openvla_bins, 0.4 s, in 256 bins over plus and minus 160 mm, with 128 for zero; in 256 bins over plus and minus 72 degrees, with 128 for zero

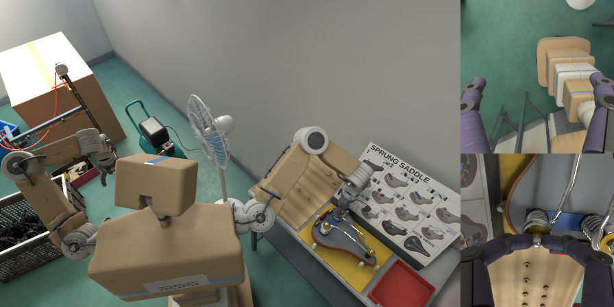R 465 246 1160, 7 63 77, -74 55 -39, 9, tips 0 -13 129, 0 12 130. L -455 118 1159, 6 63 77, 99 -14 3, 126, tips 0 75 146, 0 -74 147. Base. Camera 1203, -7 -63 -77

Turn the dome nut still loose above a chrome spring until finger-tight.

128 128 129 128 132 133 0 128 128 128 128 128 128 128 128 128 128 128 128 255 128 128 128 128 128 128 128 128 128
